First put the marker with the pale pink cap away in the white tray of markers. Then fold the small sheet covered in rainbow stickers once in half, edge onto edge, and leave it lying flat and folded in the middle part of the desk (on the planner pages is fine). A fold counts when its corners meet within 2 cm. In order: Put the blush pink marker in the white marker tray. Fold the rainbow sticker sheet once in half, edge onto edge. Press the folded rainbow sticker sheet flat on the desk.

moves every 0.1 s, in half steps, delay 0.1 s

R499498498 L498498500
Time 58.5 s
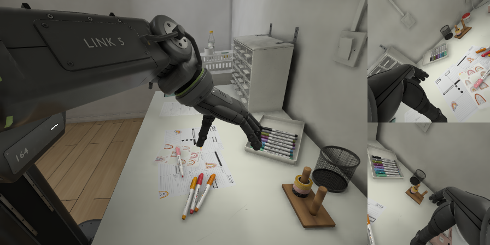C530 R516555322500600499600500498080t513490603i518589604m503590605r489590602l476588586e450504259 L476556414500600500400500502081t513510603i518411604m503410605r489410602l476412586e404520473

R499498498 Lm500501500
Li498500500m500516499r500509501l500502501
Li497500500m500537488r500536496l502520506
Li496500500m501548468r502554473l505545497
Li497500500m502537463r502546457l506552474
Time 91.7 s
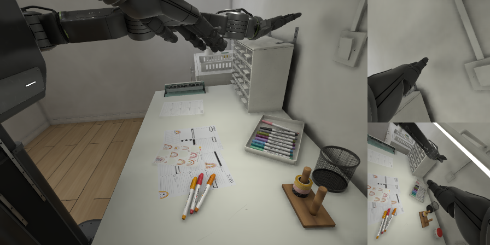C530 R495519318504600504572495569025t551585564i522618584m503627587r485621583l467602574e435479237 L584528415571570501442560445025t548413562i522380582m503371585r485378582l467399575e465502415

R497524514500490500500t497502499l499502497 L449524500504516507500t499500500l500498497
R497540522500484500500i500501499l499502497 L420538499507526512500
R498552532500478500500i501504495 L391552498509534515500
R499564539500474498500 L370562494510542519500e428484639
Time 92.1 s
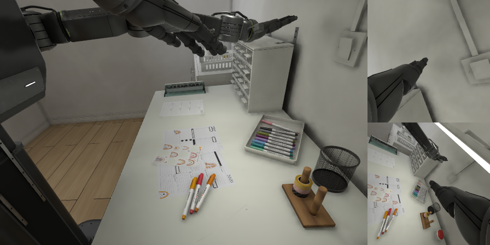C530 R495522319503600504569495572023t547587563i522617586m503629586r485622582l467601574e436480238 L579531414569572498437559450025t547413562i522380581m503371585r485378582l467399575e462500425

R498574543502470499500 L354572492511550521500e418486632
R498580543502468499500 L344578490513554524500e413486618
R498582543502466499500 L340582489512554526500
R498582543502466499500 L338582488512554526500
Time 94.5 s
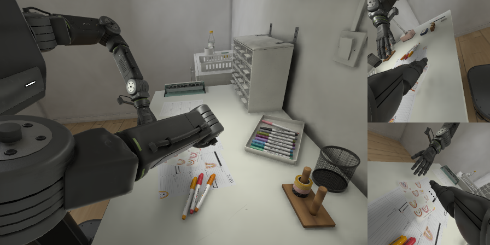C530 R495594359497600508474491596023t547587563i522618584m503629586r485622582l467601574e458529282 L449606404482598492447497585025t547413562i522380581m503371585r485378582l466397572e415510471

hold
hold
Ll500499499
hold
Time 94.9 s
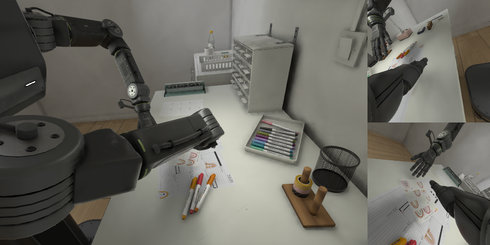C530 R495596360497600509471491595023t547587563i522618584m503629586r485622582l467601574e458530284 L448608404481598492448497586025t547413562i522380581m503371585r485378582l467397573e416512470

hold
R500498498 Ll500499498
R501498496 L501500496
hold
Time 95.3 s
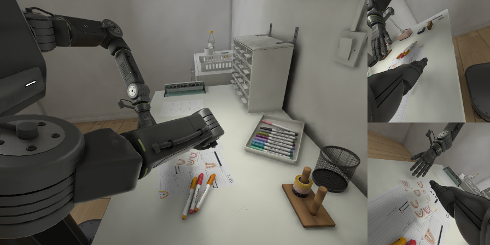C530 R495596360498600508471491595023t547587563i522618584m503629586r485622582l467601574e458530284 L448608404481598492448497586025t547413562i522380581m503371585r485378582l467396572e416512470

Ll500499499
hold
Ll499499498
Ll499499498
hold
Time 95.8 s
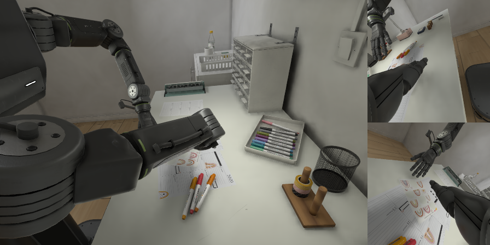C530 R495596360498600508471491595023t547587563i522618584m503629586r485622582l467601574e458530284 L449609403481598492448497586025t547413562i522380581m503371585r485378582l467397572e416512470

Ll500499499
Le485516502
Le474522506
Ll500499498e466530506
Le466532504
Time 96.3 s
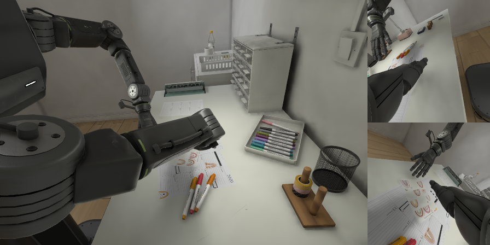C530 R495596360497600508471491595023t547587563i522618584m503629586r485622582l467601574e458530284 L449609403481598492448497586025t547413562i522380581m503371585r485378582l467396571e415514470

Le466530504
Ll500499499e467530502
Le469530500
Ll500499499e467530500
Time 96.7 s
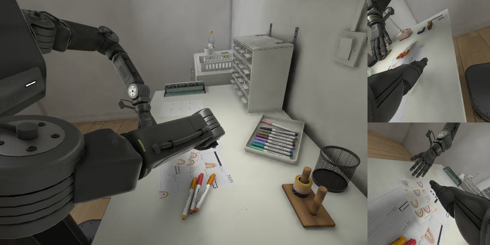C530 R495596360498600508471491595023t547587563i522618584m503629586r485622582l467601574e458530284 L449609403481598492448497586025t547413562i522380581m503371585r485378582l467397572e409519471

Ll499499498e468532498
Le468530498
Le466534496
L499498498l500499499e465538493
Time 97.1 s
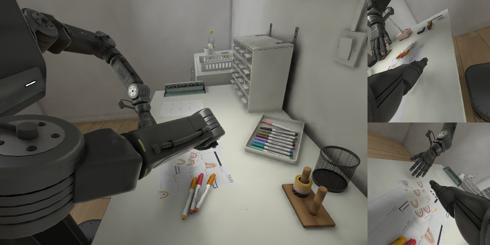C530 R495596360498600508471491595023t547587563i522618584m503629586r485622582l467601574e458530284 L449609403481598492448497586025t547413562i522380581m503371585r485378582l466397572e404523471

Ll500499499e461542490
Le458546487
Ll500499498e453554482
R496500499 L498508500e454558478
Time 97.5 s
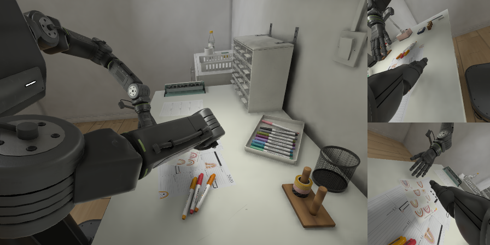C530 R495596360498600508471491595023t547587563i522618584m503629586r485622582l467601574e458530284 L449608403481598492449497586025t547413562i522380581m503371585r485378582l466396571e398529470

R490504500 L498526501e465556475
R485506500 L498538501l500499499
R483510502 L498540500l500499499
R481510503 L496532499
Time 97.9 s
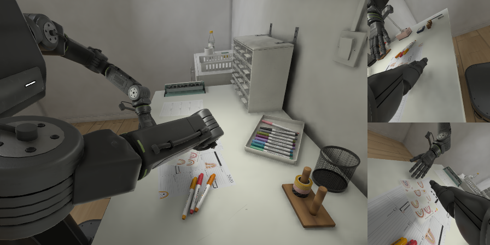C530 R494597360498600508471491595023t547587563i522618584m503629586r485622582l467601574e458531284 L449611403481598492448497586025t547413562i522380581m503371585r485378582l467397572e392537467

R481510503 L494520499l500499498
R479510503 L483508502
R479512503 L464502505
R481512503 L444500511r500501501l500499499
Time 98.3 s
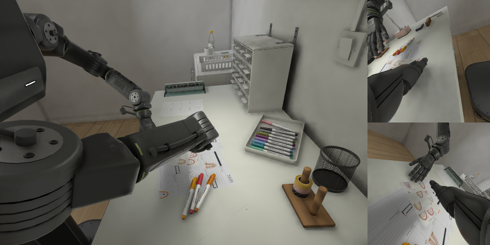C530 R492599361498600508471491595023t547587563i522618584m503629586r485622582l467601574e457532283 L448615403481598492448497585025t547413562i522380581m503370584r485377581l467397572e391540465

R479512503 L431500514m500502502l500499499
R481510503 L435494513
R481510501 L454484509m501502503r500502502l499499498
R481510501 L494478500
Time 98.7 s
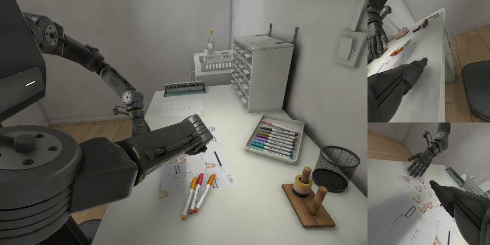C530 R489601362498600508471491595023t547587563i522618584m503629586r485622582l467601574e457533282 L439615405482598492448497585025t547413562i522380581m503371584r485378581l467396571e388533469

R481510501 L541480492m500500501r500500501
R481512501 L565492487m500500499r500499499l500499499
R481512503 L554510489l500499499
R479512503 L531520491m500499498
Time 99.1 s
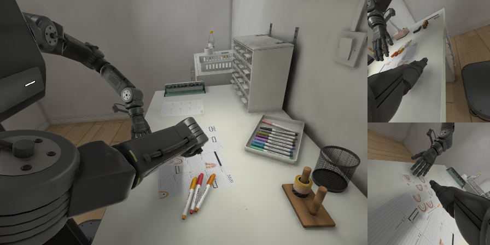C530 R486603362498600508471491595023t547587563i522618584m503629586r485622582l467601574e456534281 L442613405481598492448497586025t547413562i522380581m504371586r485378582l466397572e389533469

R479510503 L509516496m500498497r500501500l500499498
R479510501 L487508501m500498498r500501500
R481510501 L463506507m499498497r499501500
R481512503 L441504512r499500500l500499499
